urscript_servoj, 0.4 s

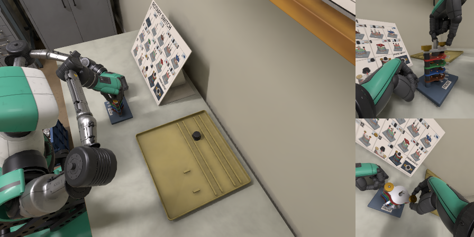R joints 154 20 -88 108 93 -96 94, 480 35 130, 0 0 -100, 99 -12 0, 9, tips 11 29 125, 18 63 125, 6 45 69, -10 42 61, -21 41 56. L joints 107 88 -84 129 141 -21 -21, 517 127 24, 6 -74 -67, -78 39 -49, 0, tips 21 -44 80, 18 -45 124, 6 -43 74, -10 -40 67, -22 -39 60. Torso joints 50. Base. Camera 432 -577 806, 27 51 -82, 89 -45 2
servoj([2.6881, 0.3528, -1.5306, 1.8866, 1.6184, -1.6829, 1.6335]) # right
rq_move(230) # right
set_thumb([0.011, 0.029, 0.125]) # right
set_index([0.018, 0.063, 0.125]) # right
set_middle([0.006, 0.045, 0.069]) # right
set_ring([-0.010, 0.042, 0.061]) # right
set_little([-0.021, 0.041, 0.056]) # right
servoj([1.8589, 1.5442, -1.4646, 2.2594, 2.4690, -0.3605, -0.3631]) # left
rq_move(255) # left
set_thumb([0.021, -0.044, 0.080]) # left
set_index([0.018, -0.045, 0.124]) # left
set_middle([0.006, -0.043, 0.074]) # left
set_ring([-0.010, -0.040, 0.067]) # left
set_little([-0.022, -0.039, 0.060]) # left
set_torso([0.050])
set_base([0.000, 0.000, 0.0000])

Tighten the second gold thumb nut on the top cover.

rq_move(213) # right
set_thumb([0.015, 0.025, 0.125]) # right
set_index([0.015, 0.068, 0.125]) # right
set_thumb([0.021, -0.044, 0.081]) # left
set_index([0.017, -0.048, 0.124]) # left
set_ring([-0.010, -0.040, 0.066]) # left
set_base([0.000, 0.000, 0.0001])
